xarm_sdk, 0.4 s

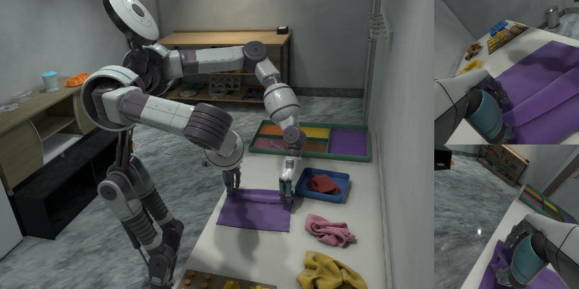R 414 4 47, 0 0 -100, 8 100 0, 46, tips 21 25 153, 30 91 154, 6 92 154. L 656 -26 45, 0 -1 -100, 7 100 -1, 44, tips 22 -27 153, 30 -91 154, 6 -92 154. Base. Camera 716 -1452 1024, -21 87 -45, 98 20 -7
right.set_servo_cartesian([414.2, 4.3, 47.2, 179.9, -0.1, 175.6])
right.set_gripper_position(328)
right.move_thumb(21.4, 25.3, 152.9)
right.move_index(29.8, 91.4, 154.2)
right.move_middle(5.6, 91.9, 154.2)
left.set_servo_cartesian([655.6, -26.3, 45.2, -179.5, 0.1, 176.0])
left.set_gripper_position(317)
left.move_thumb(21.6, -26.6, 152.9)
left.move_index(29.8, -90.9, 154.5)
left.move_middle(5.8, -91.8, 154.2)
base.move(0.0, 0.0, 0.0)

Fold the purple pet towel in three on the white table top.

right.set_servo_cartesian([415.8, 4.8, 68.9, 179.9, -0.1, 166.0])
right.set_gripper_position(248)
right.move_thumb(21.2, 30.1, 153.4)
right.move_index(29.8, 85.4, 154.5)
right.move_middle(5.7, 85.3, 154.4)
left.set_servo_cartesian([656.0, -25.2, 64.8, -180.0, 0.1, 171.8])
left.set_gripper_position(252)
left.move_thumb(21.6, -30.8, 152.9)
left.move_index(29.8, -84.8, 154.5)
left.move_middle(5.8, -86.2, 154.2)
